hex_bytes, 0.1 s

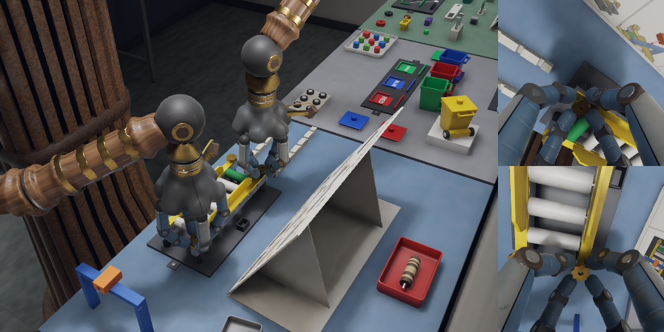R -126 745 688, 0 100 0, 41 0 -91, 26, tips 0 -23 178, 23 1 179, 0 22 179, -22 0 179. L 11 745 905, -1 100 0, 75 1 -66, 26, tips 0 23 179, 23 1 179, 0 -23 179, -22 0 178. Base. Camera 827, -2 63 77, 100 3 0

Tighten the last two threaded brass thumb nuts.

7F97FC7FD80780355BCC78008008008008008008008008008008008008008008007FA802557CAB8008008008008008008008008007F47FF807800800800
